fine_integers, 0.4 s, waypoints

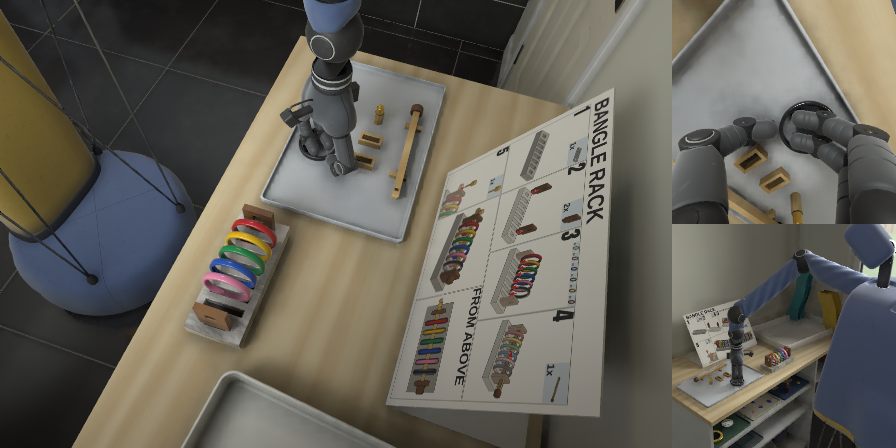R 731 32 7, 0 0 -100, -78 62 0, 15, tips 0 -19 158, 15 18 160, -15 18 160. Base. Camera 900 -469 678, -13 48 -86, 93 36 6
73140,3185,735,13648,-28270,-9,1507,0,-1943,15841,1517,1815,16016,-1517,1812,16030,0,0,0

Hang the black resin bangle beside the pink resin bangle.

73140,3185,535,13658,-28285,-11,598,0,-1443,15842,1517,1310,16012,-1517,1298,16010,0,54,-3
